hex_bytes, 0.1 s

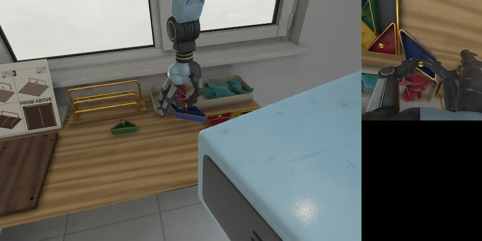R -2 472 740, 0 100 0, -95 0 -32, 9, tips 0 -19 175, 30 100 174, 0 14 178, -30 94 177. Camera 611, -3 60 80, 100 4 0

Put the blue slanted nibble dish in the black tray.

87479F7FA7F280C8DBFFF800800800800800800800800800800800800
